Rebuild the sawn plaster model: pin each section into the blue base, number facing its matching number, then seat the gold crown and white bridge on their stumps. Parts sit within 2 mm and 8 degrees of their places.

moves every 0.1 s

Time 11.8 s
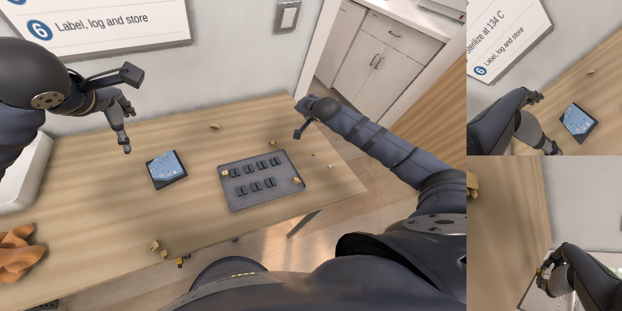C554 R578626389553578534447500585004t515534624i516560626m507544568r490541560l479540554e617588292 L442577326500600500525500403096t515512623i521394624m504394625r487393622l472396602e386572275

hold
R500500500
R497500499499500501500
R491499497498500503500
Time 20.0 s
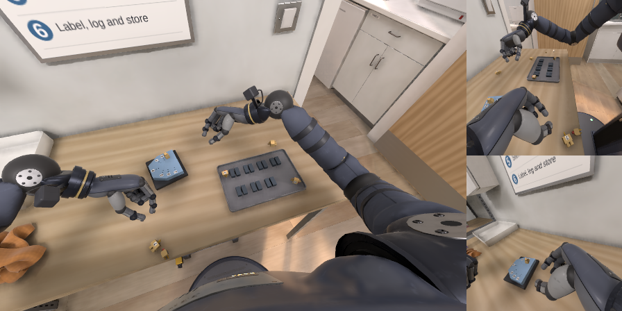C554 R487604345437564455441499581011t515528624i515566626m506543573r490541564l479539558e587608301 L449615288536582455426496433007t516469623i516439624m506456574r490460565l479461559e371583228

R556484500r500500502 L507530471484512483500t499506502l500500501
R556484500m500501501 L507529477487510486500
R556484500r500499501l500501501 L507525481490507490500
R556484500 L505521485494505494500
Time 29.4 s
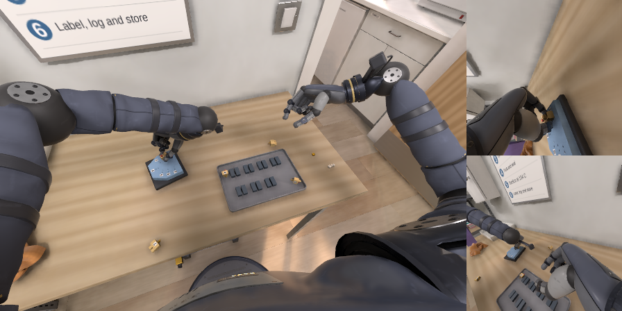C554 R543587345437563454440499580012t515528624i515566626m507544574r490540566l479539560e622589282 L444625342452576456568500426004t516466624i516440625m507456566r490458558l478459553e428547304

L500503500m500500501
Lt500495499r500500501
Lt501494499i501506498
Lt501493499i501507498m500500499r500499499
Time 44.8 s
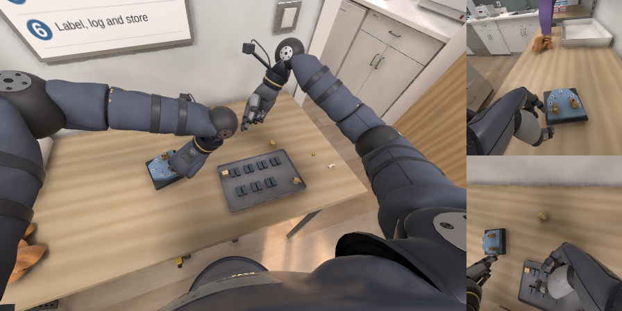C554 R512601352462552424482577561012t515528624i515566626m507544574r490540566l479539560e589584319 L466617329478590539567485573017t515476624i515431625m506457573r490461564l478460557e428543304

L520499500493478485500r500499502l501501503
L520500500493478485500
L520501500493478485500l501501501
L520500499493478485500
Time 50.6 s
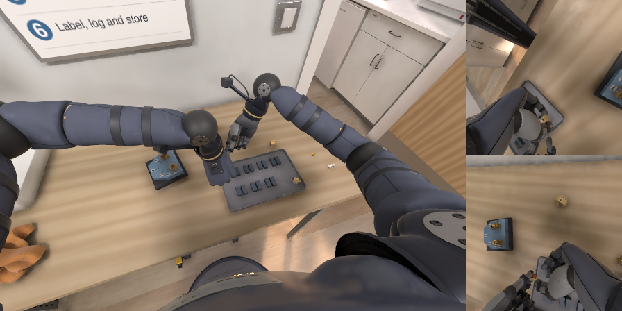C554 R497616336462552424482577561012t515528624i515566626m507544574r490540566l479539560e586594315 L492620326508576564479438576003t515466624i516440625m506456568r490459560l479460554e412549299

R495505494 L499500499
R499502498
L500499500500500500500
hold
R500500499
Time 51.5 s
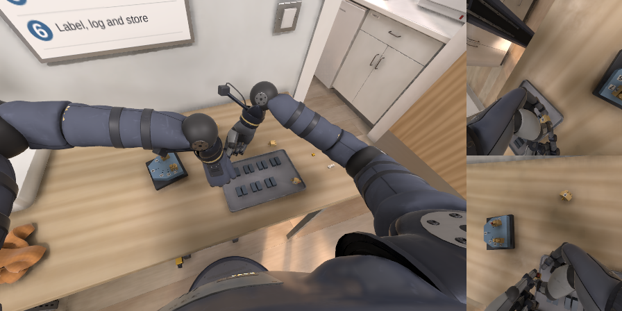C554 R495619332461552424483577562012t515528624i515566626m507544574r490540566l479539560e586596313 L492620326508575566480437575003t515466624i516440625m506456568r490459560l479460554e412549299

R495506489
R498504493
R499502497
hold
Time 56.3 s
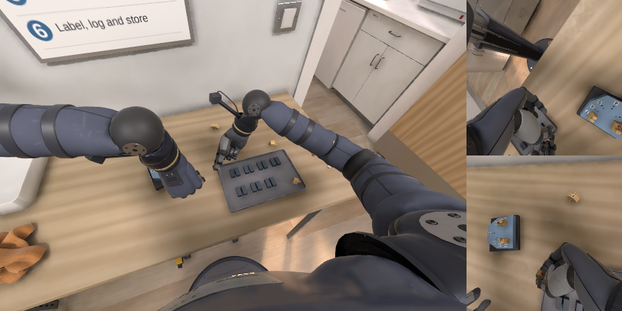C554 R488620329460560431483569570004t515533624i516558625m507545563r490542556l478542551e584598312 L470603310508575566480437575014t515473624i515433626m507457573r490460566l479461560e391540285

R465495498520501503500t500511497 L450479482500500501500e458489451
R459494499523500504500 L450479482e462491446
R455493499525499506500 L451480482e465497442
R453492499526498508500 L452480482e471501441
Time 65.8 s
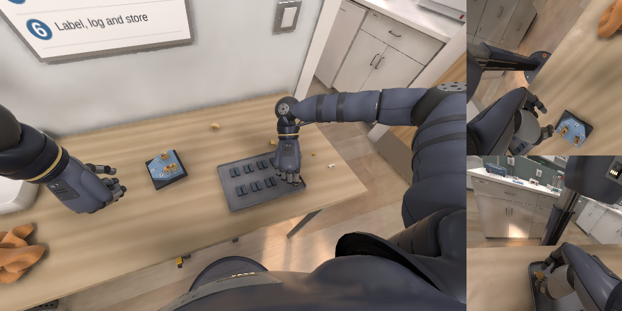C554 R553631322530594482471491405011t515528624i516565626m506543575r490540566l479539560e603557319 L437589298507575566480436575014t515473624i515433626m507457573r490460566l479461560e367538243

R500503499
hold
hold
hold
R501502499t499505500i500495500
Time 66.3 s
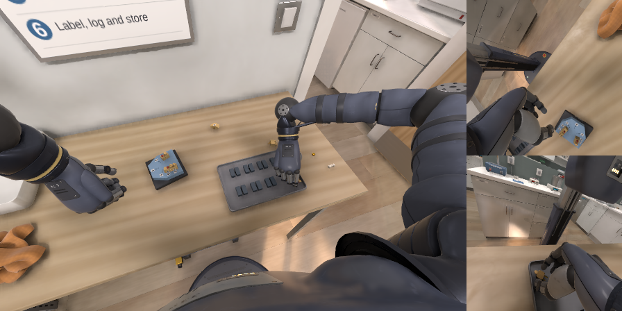C554 R553632322530594483472492404011t516528624i516565626m506543575r490540566l479539560e603558319 L437589298507575566480436575014t515473624i515433626m507457573r490460566l479461560e367538244

hold
Ri500494500
R501502499t499504500i501494500
Rt499502500i500499500
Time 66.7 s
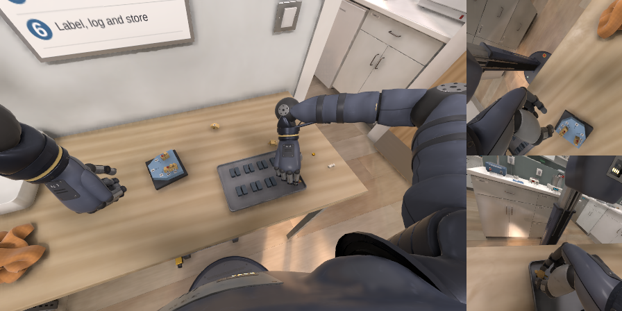C554 R553632322530594483472492404005t516531625i516559626m506543575r490540566l479539560e603558319 L437589298507575566480436575014t515473624i515433626m507457573r490460566l479461560e367538244

Rt499504499i501495498m500500499
R501502499t500508497i501491496m500500497r500500498l500500498
Rt500512496i502488495r500500497l501500497
R501499499i501490496m500500497
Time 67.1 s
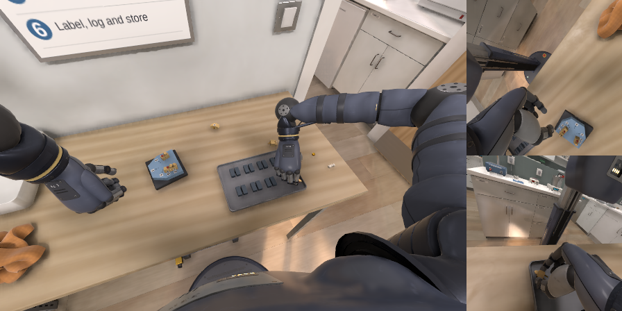C554 R554632322530594483472492404004t516532624i516558625m506543572r490540563l479539557e603558319 L437589298507575566480436575014t515473624i515433626m507457573r490460566l479461560e367538243

R501495499t500511497i502490497m500500497r500500497l501501497
R501490499t500509498i501492498m500500497r500500497
R501485499t501505499i501495499m500500497l500500498
R500485500t501504499i501495499m500500497r500500497l500500498
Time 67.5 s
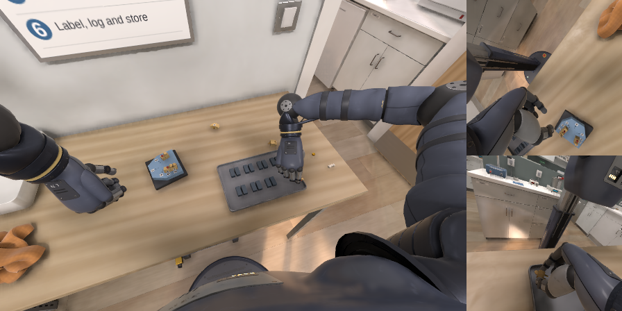C554 R554627322530594483472491405004t516532624i516559626m507544568r490540560l479540555e604556318 L437589298507575566480436575014t515473624i515433626m507457573r490460566l479461560e367538243

R499488500m500500497r500501498
R500494500l500501499
Ri500495498
hold
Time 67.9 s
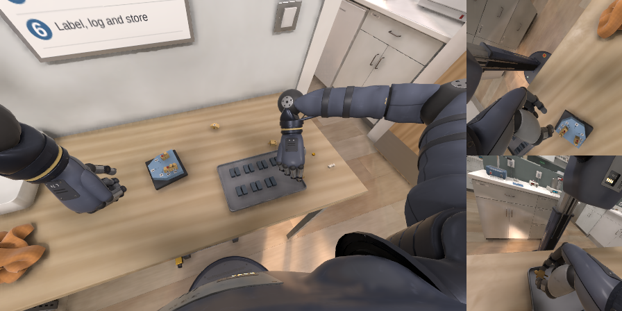C554 R554625322530594483472491405004t516532624i516559626m507544566r490541559l479541553e605555318 L437589298507575566480436575014t515473624i515433626m507457573r490460566l479461560e367538243

hold
R496498500499501503500
R492496499499503506500
R487494498498506511500
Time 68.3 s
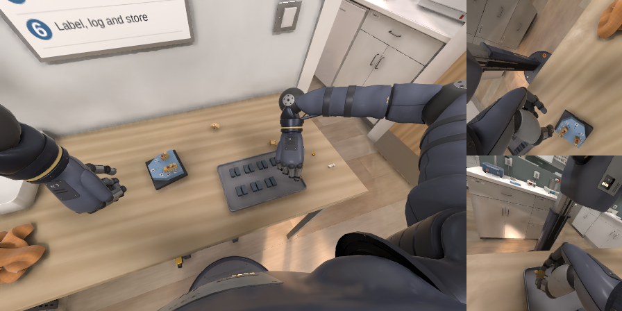C554 R551624321523595480469488406004t516532624i516559625m507544566r490541559l479541553e606555317 L437589298507575566480436575014t515473624i515433626m507457573r490460566l479461560e367538243

R483493497497509516500
R479491496496511521500
R475490496495513524500t501505499m500500501r499500501
R474491497495514525500t501506498i501494498m500501500r499501500
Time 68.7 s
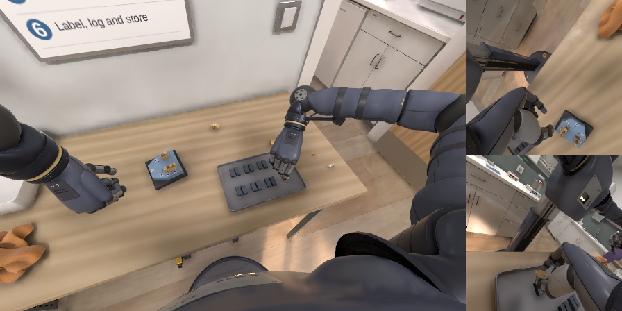C554 R541620320493596474461473412004t516532624i516559625m507544566r490541559l479541553e611557313 L437589298507575566480436575014t515473624i515433626m507457573r490460566l479461560e367538243

R473493497496514524500t501508498i501493498m500501499r500501499l500500499
R473497496496515523500t501509498i501491498m500501498r500501498l500501498
R473500495495516522500t501509498i501490497m500500497r500501498
R473502495494519519500t501510497i502488496m500500498r500501498e509509488
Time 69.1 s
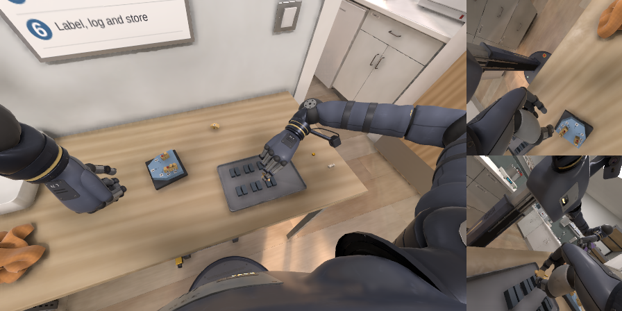C554 R526618318451583475454450427004t516533624i516558626m507545564r490542557l478542552e616562307 L437589298507575566480436575014t515473624i515433626m507457573r490460566l479461560e367538243

R472503496494522516500l500500499
R471503495493523514500i502489496
R471502494492524513500m500500499
R470501494492525510500
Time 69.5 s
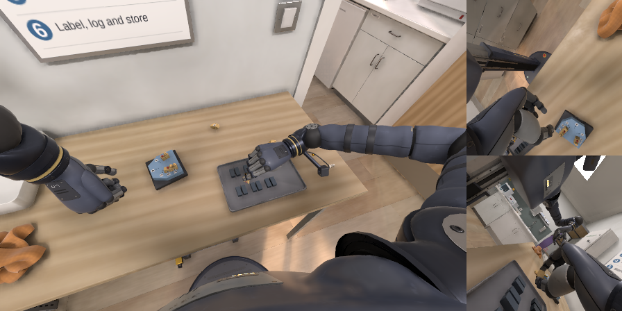C554 R512619317428569488444433452004t516533624i516558625m507545563r490543556l478542551e619567302 L437589298507575566480436575014t515473624i515433626m507457573r490460566l479461560e367538243

R470500495491525506500
R470499496490524502500
R469499497489523497500
R468499498487522493500
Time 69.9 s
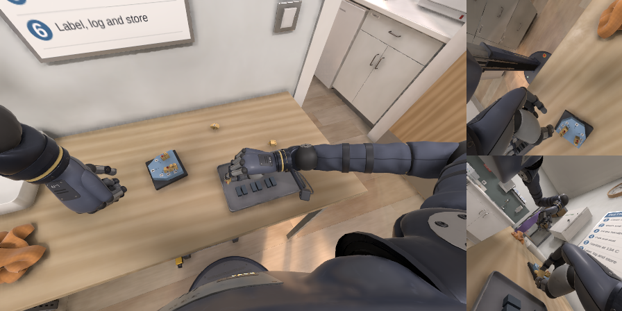C554 R499618317428569504431429486004t516533624i516558625m507545563r490543556l478542551e620573299 L437589298507575566480436575014t515473624i515433626m507457573r490460566l479461560e367538244

R467499498485521490500
R467501498484518488500
R466504498484515486500
R466508496483510484500
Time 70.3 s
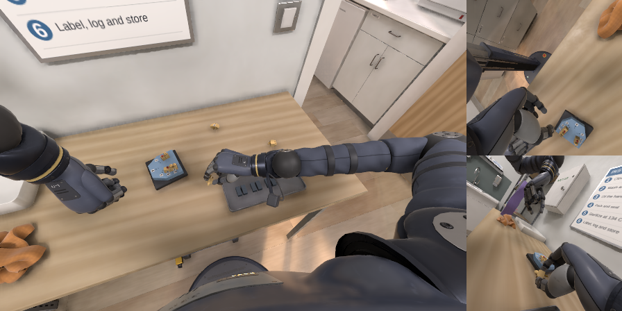C554 R484620316443582501419444521004t516533624i516558625m507545563r490543556l478542551e611577307 L437589298507575566480436575014t515473624i515433626m507457573r490460566l479461560e367538244

R467512495481506482500e454488543
R469515495481503482500e449480542
R472517495483501483500e448478536
R478515497486501486500
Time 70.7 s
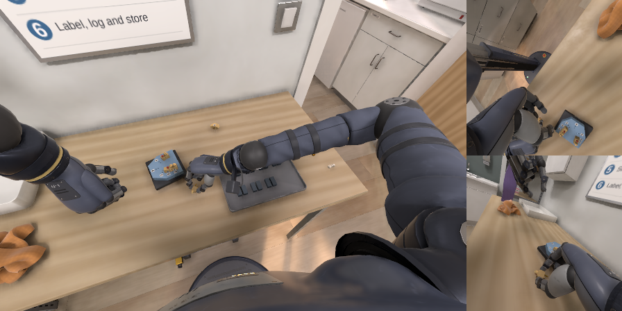C554 R472628313466592479410475535004t516533624i516558625m507545563r490543556l478542551e590569324 L437589298507575566480436575014t515473624i515433626m507457573r490460566l479461560e367538243

R484513498490500489500
R491509499494500494500
R496505499
R500503500t502507498i501493498
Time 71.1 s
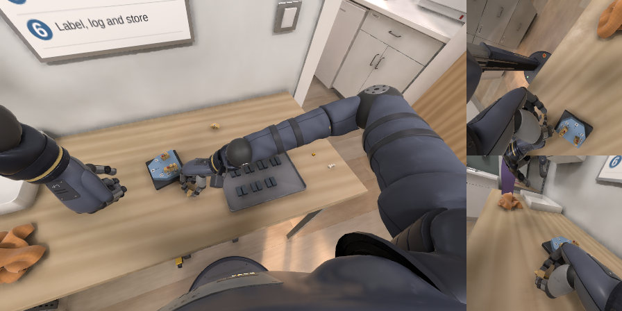C554 R469631312473592471408485537004t516533624i516558625m507545563r490543556l478542551e580565329 L437589298507575566480436575014t515473624i515433626m507457573r490460566l479461560e367538243

R500502500500500500500t501504499i500496499m500500501l501500501
R500501500m500500502r500499502
Rm500500503l501499502
Rr500499502
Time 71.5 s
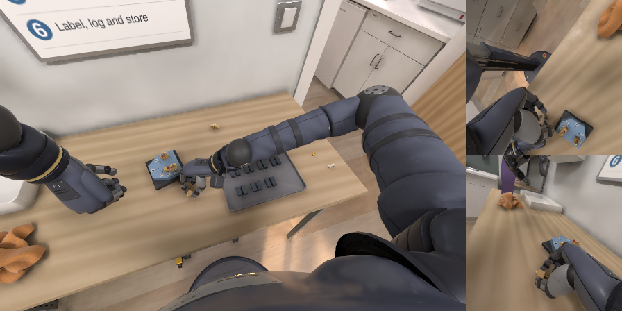C554 R469632312473592471408485537005t517532624i516559626m507545565r490542558l479541552e580566329 L437589298507575566480436575014t515473624i515433626m507457573r490460566l479461560e367538243

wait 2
R500501500
hold
R500502499
R501502500t500504499m500499501r500500501l500500501
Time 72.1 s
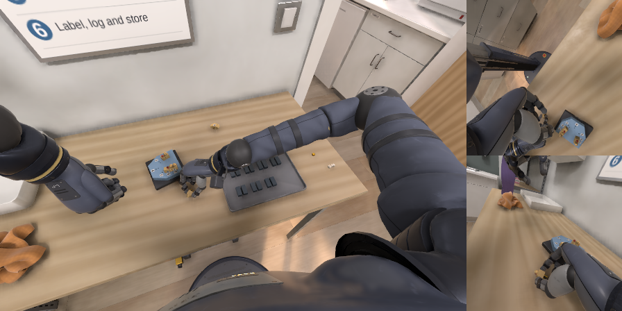C554 R469632312473592471408485537005t517532624i516559626m507545566r490542559l479541553e580566329 L437589298507575566480436575014t515473624i515433626m507457573r490460566l479461560e367538243

R501501500
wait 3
Rt500502499i500497499
Rt501500500i500499500
Rt500499500i500502500
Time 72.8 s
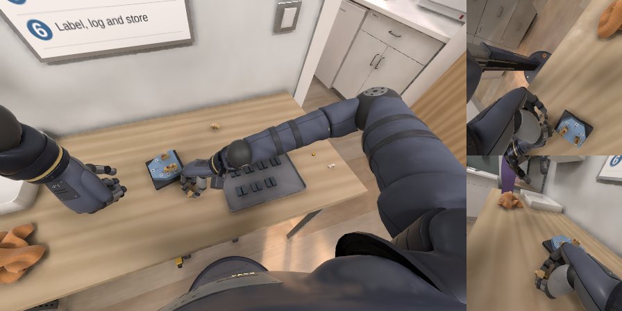C554 R469633312473592471408485537005t517532624i516559626m507544567r490542560l479540554e580566329 L437589298507575566480436575014t515473624i515433626m507457573r490460566l479461560e367538243

Rt500497500i500503500
Rt500496500i500504500
Ri499504500
Ri499505500m500500501r500500501l500500501
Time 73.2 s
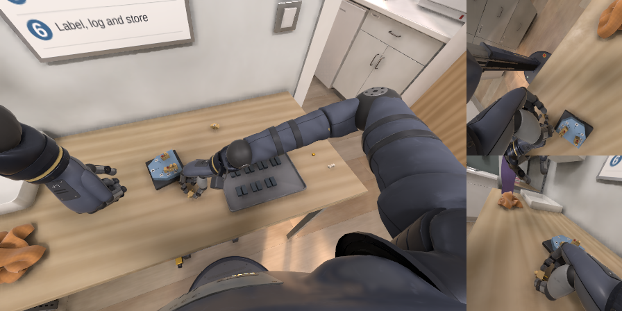C554 R469633312473592471408485537010t517528624i515563626m507544567r490542560l479540554e580566329 L437589298507575566480436575014t515473624i515433626m507457573r490460566l479461560e367538243

Rt499499500
Rt499499500
hold
R500497500 L501501503500499499500
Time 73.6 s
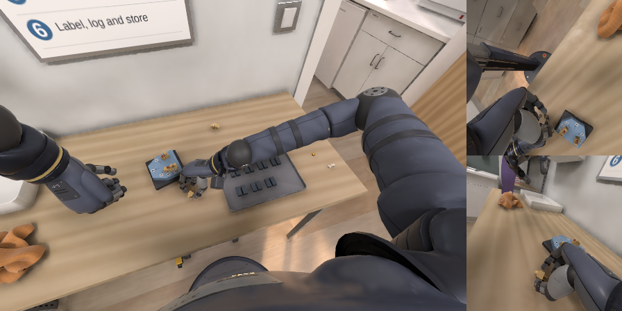C554 R469633312473592471408485537013t517528624i515566626m507544568r490542561l478540555e580566329 L437589298507575566480436574014t515473624i515433626m507457573r490460566l479461560e367538243

R500493500 L502504509499498497500
R502486501t499501500m500500502r500500502l500500501 L504510515498495493500
R506480503i500499499m500499503r500498503l500500502 L507517521498491488500
R514475506m499499504r500498503 L513523522498488484500
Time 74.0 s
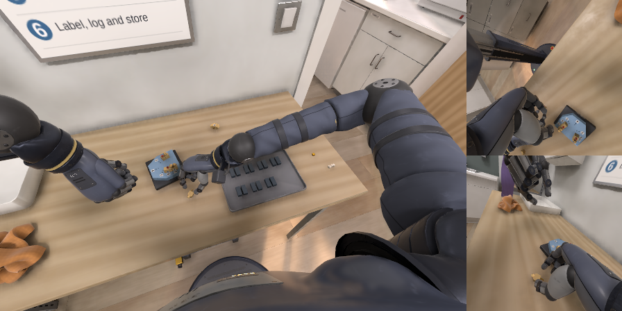C554 R471626313473592471408485537012t516528624i515566625m507543570r490541563l478540556e581562329 L440595306511575565464443573014t515473624i515433626m507457573r490460566l479461560e367541246

R524472511i500499500m499499503r500499503l500500502 L519528518497486481500
R532472514e525452492 L523529510497485480500e500511502
R536477516t499500500m500500502r500500502e525450488 L523527503497485481500e500516497
R538480517m500501502l500500501e531467482 L523525498497486481500e498521495
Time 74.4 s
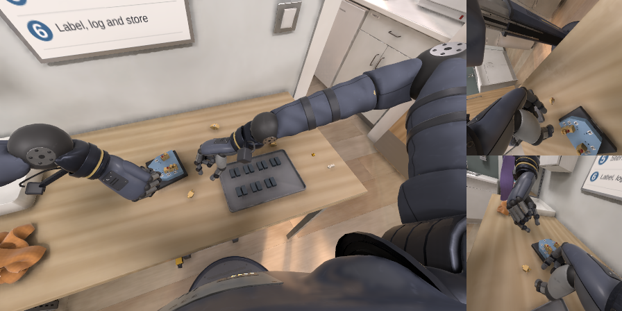C554 R486615320473592472409484537011t515528624i515566626m506542573r490540565l478540558e592543326 L450608310518575564434461564014t515473624i515433626m507457573r490460566l479461560e367548248

R539481518500500499500l501499502e542495475 L523526494497487481500
R542480518 L524527491497486481500
R546480519m500501501 L525528489498487483500
R548480521 L525527487498489485500
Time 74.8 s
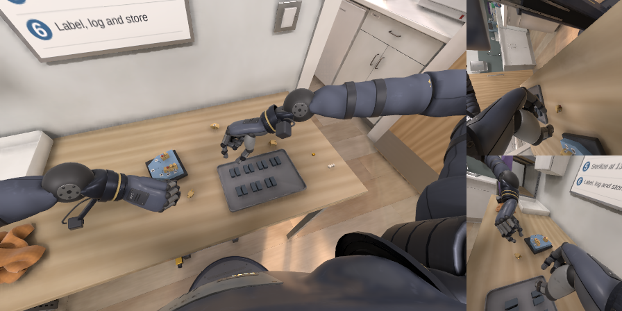C554 R505605328473592472409485538012t515528624i515566626m506543574r490540566l479539560e611544313 L461619306524572565415484550014t515473624i515433626m507457573r490460566l479461560e367557246

R548479522 L520524490498492489500
R548477523 L513520497499496493500
R548476523e521500472 L508515501500498497500
R549476521e517498475 L505510502
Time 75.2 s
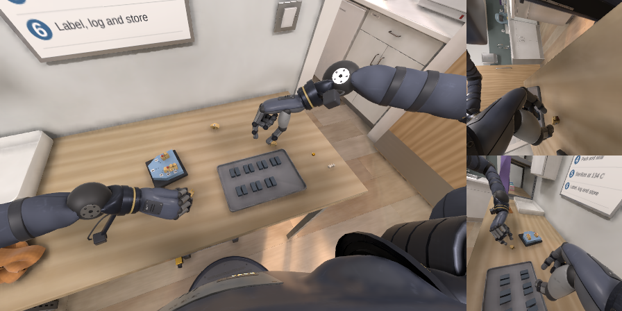C554 R526595337473592472409485537012t515528624i515566626m506544574r490540566l479539560e624546298 L466627305527571565411492545014t515473624i515433626m507457574r490460566l479461560e369564247

R546478519 L502505502
R541482518
R531486515
R520490510
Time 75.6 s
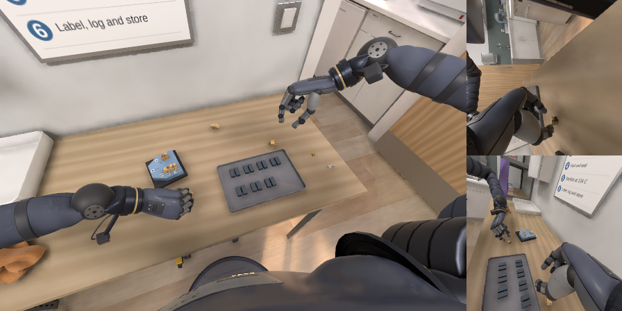C554 R542588344473592472409485537012t515528624i515566626m506544574r490540566l479539560e628547291 L466628306527571565411492545014t515473624i515433626m507457574r490460566l479461560e369565249

R510495504
hold
hold
L501503503
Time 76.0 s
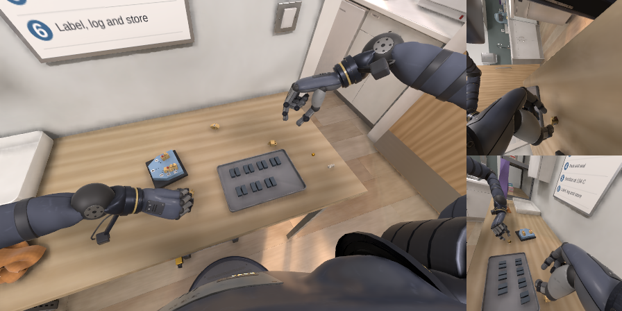C554 R544587345473592472408485537012t515528624i515566626m506544574r490540566l479539560e629547290 L466628306527571565411492545014t515473624i515433626m507457574r490460566l479461560e369565249

L502506506
L504509509
L504511511
L504508508
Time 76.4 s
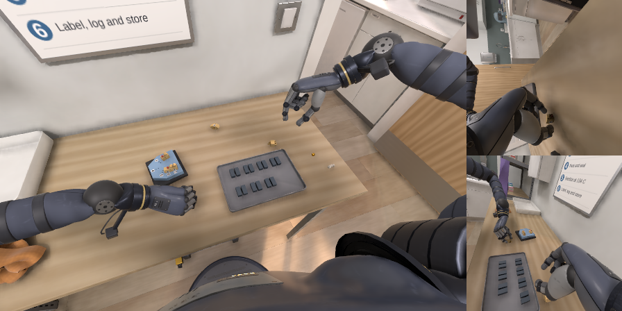C554 R544587345474592472408485537012t515528624i515566626m506544574r490540566l479539560e629547290 L468633310527571565411492545014t515473624i515433626m507457574r490460566l479461560e371567252

L502505504501500500500
hold
hold
hold
L500500500t500495500i500506500
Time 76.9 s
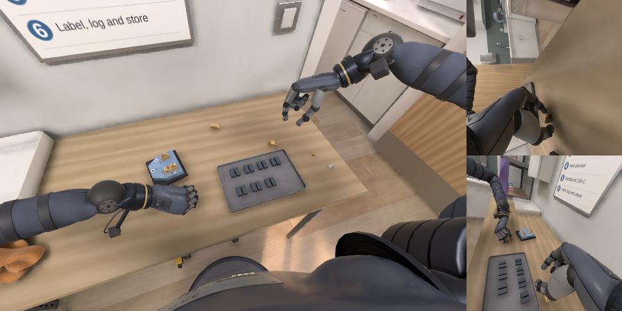C554 R544587345474592472408485537012t515528624i515566626m506544574r490540566l479539560e629547290 L468633310527570566411492545014t515473624i515433626m507457574r490460566l479461560e372568254

hold
L500501500t500495500i500506500
Lt500495500i501506500
L500500500t500496500i501506500
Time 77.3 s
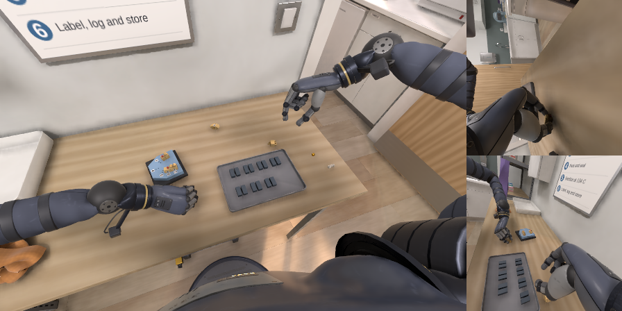C554 R544587345474592472408485537012t515528624i515566626m506544574r490540566l479539560e629547290 L469634310527570566411492545005t515468625i515439626m507457574r490460566l479461560e372568254

Lt500498500i501507500
Lt501496499i501505498
Lt501491497i501509496m500500498r500500498l500500498
Lt501489496i502510496m500500497r500500497
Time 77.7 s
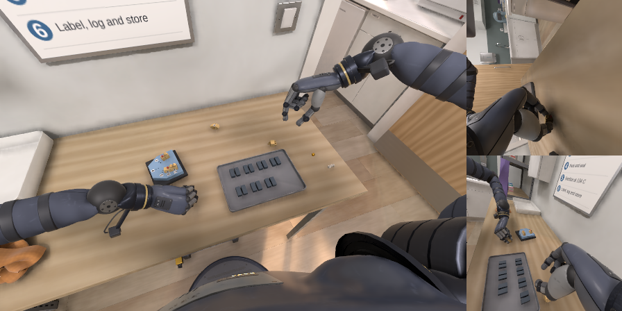C554 R544587345474592472408485537012t515528624i515566626m506544574r490540566l479539560e629547290 L468634310527570566411492545004t515468625i516441626m507457573r490460565l479461559e372568254

Lt501493498i501506498m500500497l501500497
Lt501495499i501504499m500500497r500500497
Lm500500497r500500497l501500497
L501499500m500500497
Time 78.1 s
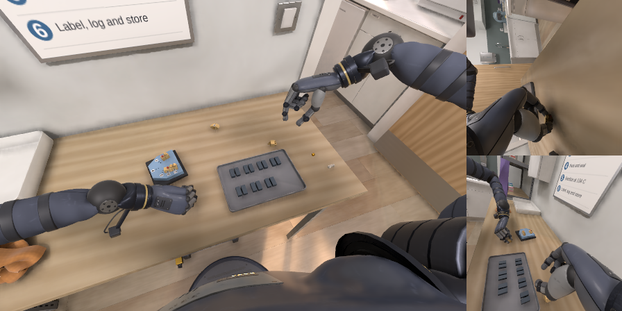C554 R544587345474592472408485537012t515528624i515566626m506544574r490540566l479539560e629547290 L468634310527570566411492545004t515468625i516441626m507457570r490460562l479461557e372568254

L501496500r500499498l500499498
L500492500
L500487499
L501486499e498491501
